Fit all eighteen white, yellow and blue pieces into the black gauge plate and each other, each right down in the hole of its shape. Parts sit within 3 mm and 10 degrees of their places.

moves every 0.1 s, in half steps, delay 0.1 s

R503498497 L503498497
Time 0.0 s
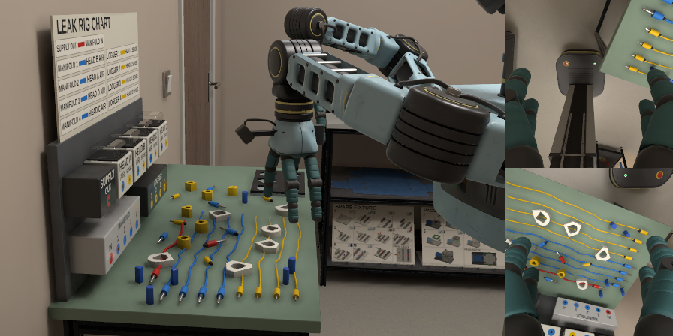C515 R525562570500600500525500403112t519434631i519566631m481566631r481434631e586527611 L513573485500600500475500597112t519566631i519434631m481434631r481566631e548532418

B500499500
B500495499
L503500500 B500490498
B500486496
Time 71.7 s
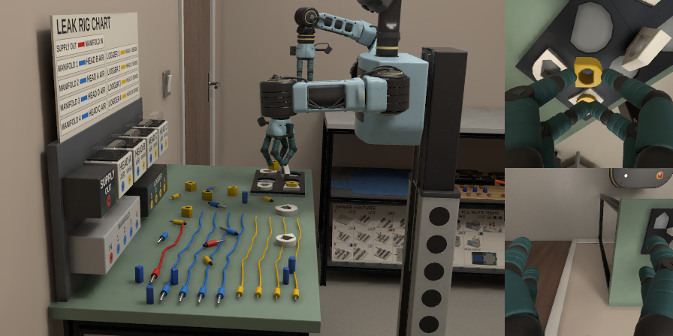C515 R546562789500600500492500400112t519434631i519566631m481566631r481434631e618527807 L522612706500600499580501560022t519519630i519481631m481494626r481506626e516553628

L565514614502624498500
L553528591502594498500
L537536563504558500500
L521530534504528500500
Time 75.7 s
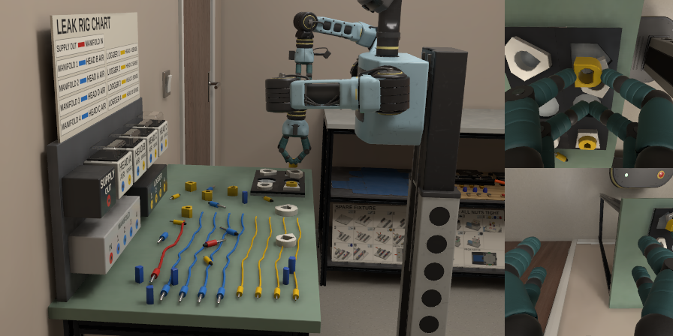C515 R545567790500600500492500400095t519445631i519556632m481556632r481444632e618527808 L534615727497600500600503491022t519519630i519480631m481494626r481506626e520554652

R469616506t500511500i500490500m500490500r500510500 L463470409498486498500
R464618497502496502500t500501500i500499500m500499500r500501500 L450470377498478498500t499487496i500523490
R457616484502494502500t500505500i500492500m500492500r500508500 L440472357498470496500
R452612470502490502500t500503500i500496500m500496500r500504500 L438474350498468496500
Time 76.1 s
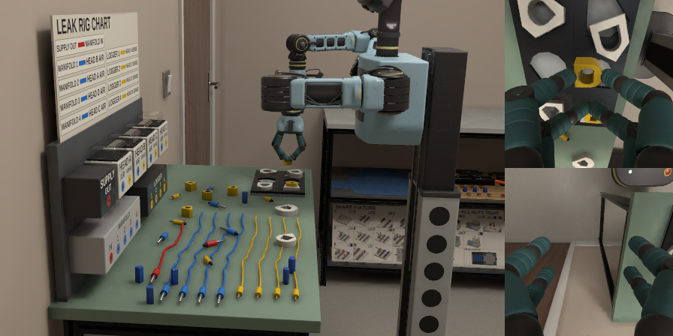C515 R539586791501600499493499400079t519453631i519548631m481548631r481452631e614528809 L527610712498600500600502499022t519519630i519481631m481494626r481506626e516551639

R450600450502488502500 L442478355498468496500
R450588430502486502500t500503500i500496500m500496500r500504500 L445482365498472498500
R453570410500484502500t500509499i500487499m500487499r500513499 L455488388498478498500
R461554392500482502500t500503500i500495500m500495500r500505500 L467492413498486498500
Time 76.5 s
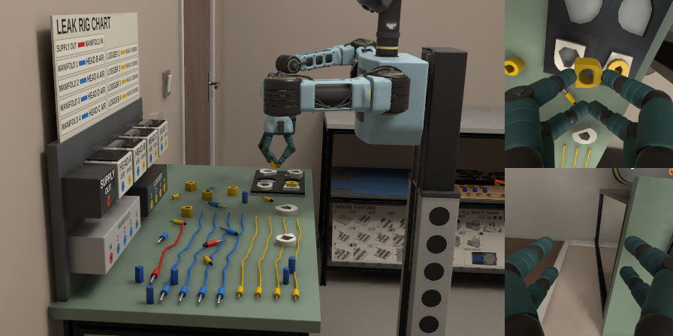C515 R531603783501600500500500400068t519458631i519542631m481542631r481458631e602538814 L518607688500600501599500517022t518519630i519481631m481494626r481506626e517549614

R472536379500482502500t500498500i500503500m500503500r500497500 L482496446
R482524374500482502500t500495500r500494500e399614480 L492498473498496500500
R495516371500482502500
R507510370500482502500 L500500496
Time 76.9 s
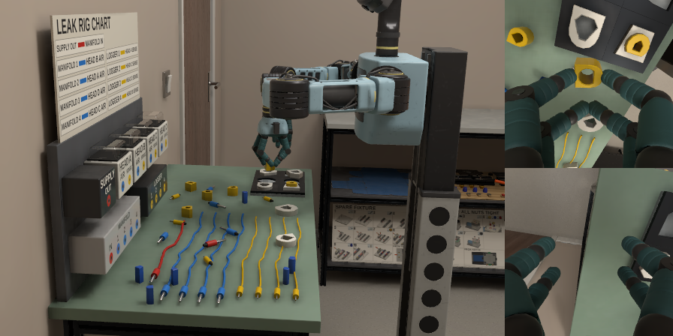C515 R526610764501600500511500401067t519458631i519541631m481541631r481459631e585558814 L514606680500600500598500521022t518519630i519481631m481494626r481506626e521549603

R517508371500482502500 L502500498498500500500
R525510372500482500500e408566444
R532514374500484500500e412552443 L502500498
R540520383500484500500e420536443
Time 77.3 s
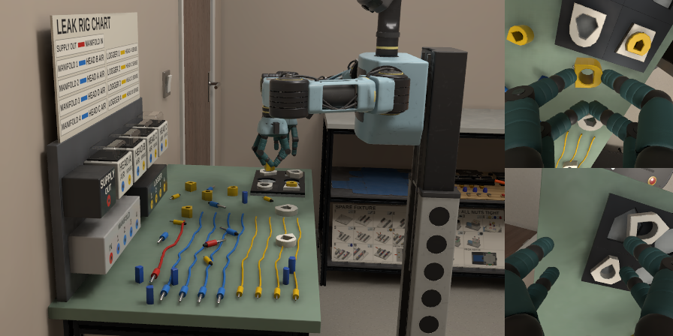C515 R529612742500600501521500402069t519457631i519543631m481543631r481458631e570572807 L514606680500600499598500521022t518519630i519481631m481494626r481506626e520549604

R538526405498488500500e440522455
R532530432498490500500e461516467
R521524462
hold
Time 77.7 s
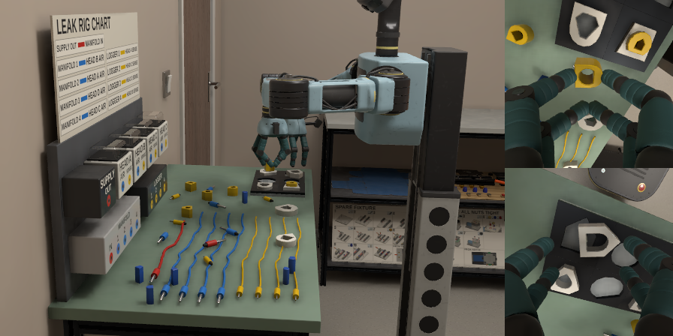C515 R534616727500600501527501404069t519457631i519543631m481543631r481458631e558577798 L514606679501600499598500521022t518519630i519481631m481494626r481506626e520549604

hold
hold
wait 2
Lt501487496i499522491
L502500500i499522491
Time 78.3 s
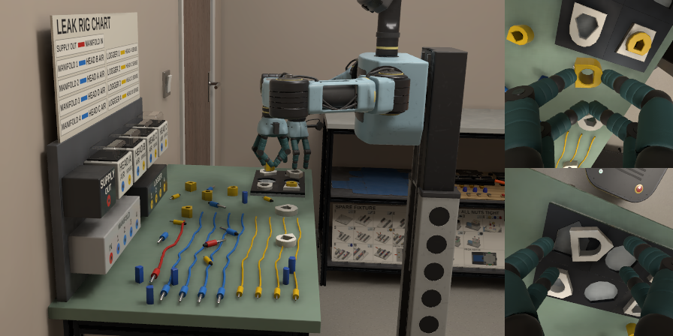C515 R535617726500600500528500404069t519457631i519543631m481543631r481458631e557578797 L514606680501600499598500521022t518519630i519481631m481494626r481506626e520549604

Li499522491
Li499522491
Li499522491
Li499522491
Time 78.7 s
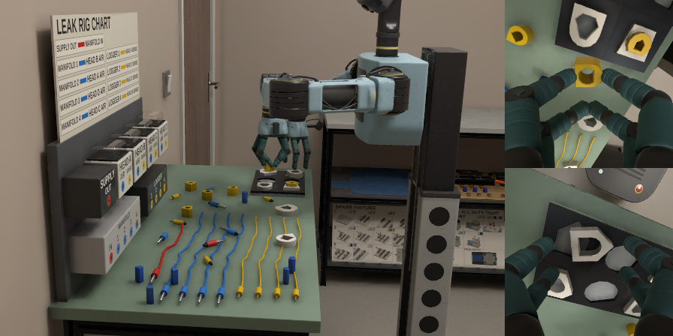C515 R535617726500600500528500404069t519457631i519543631m481543631r481458631e557578797 L514607680501600499598500521022t519519631i519481631m481494626r481506626e520549604

Li499522491
Li499522491
R502500500t500505500i500496500m500496500r500505500 Li499522491
R502502502500498502500 Li499522491
R504510504t500505500i500496500m500496500r500505500 Li499522491
R504524504t500503500i500496500m500496500r500504500 Li499522491
R502532502t500503500i500496500m500496500r500504500 Li499522491
R502534500t500508500i500489499m500489499r500512499 Li499522491
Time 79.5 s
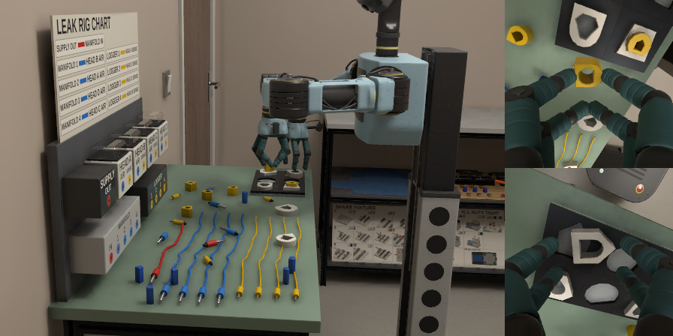C515 R535619727500600500529500404059t519463631i519539631m481539631r481463631e559578798 L514607680501600499598500521022t519519631i519481631m481494626r481506626e520549604

R502526500t500503500i500496500m500496500r500504500 Li499522491
Rt500498500i500501500m500501500r500498500 Li499522491
Rt500496500 Li499522491
Li499522491
